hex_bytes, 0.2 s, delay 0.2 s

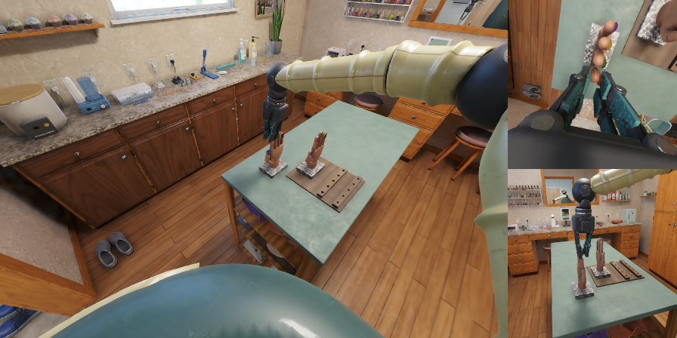R 71 454 639, -5 100 5, 70 8 -71, 16. Base. Camera 685, 0 72 70, 100 0 0

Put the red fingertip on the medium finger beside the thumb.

7FB80083A800800800EA0800800800
